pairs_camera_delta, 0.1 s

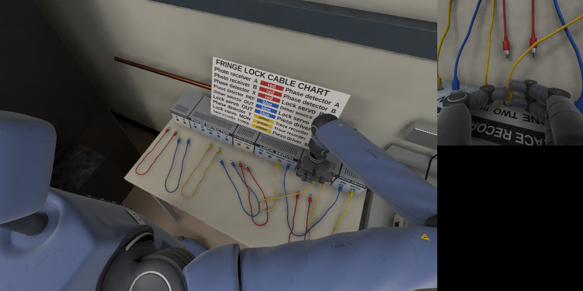R 425 153 1016, 22 59 78, -87 -24 43, 2, tips 0 -15 159, 15 7 161, -15 12 161. Base. Camera 1001, -7 -54 -84

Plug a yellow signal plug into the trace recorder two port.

position x=+0 y=-2 z=+1 rotation rx=+0.2 ry=+0.0 rz=-0.1 grip=-2 thumb thumb_x=+0 thumb_y=+6 thumb_z=-4 index index_x=+0 index_y=-1 index_z=-4 middle middle_x=+0 middle_y=-5 middle_z=-4 | base forward=+0 left=+0 turn_left=+0.0
